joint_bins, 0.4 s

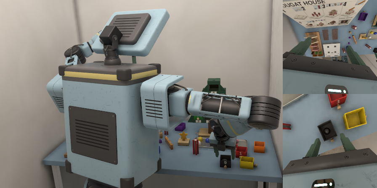R joints 97 87 -126 137 -138 54 -120, 297 -365 65, 37 4 -93, 10 -99 0, 62. L joints 119 44 -88 81 -76 109 -140, 480 296 414, 0 0 -100, 0 -100 0, 110. Torso joints 520. Base. Camera -937 -793 765, 78 55 -28, 55 -83 -8

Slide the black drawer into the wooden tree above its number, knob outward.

123 141 128 124 129 101 81 144 128 128 128 128 128 128 128 255 128 128 128 128
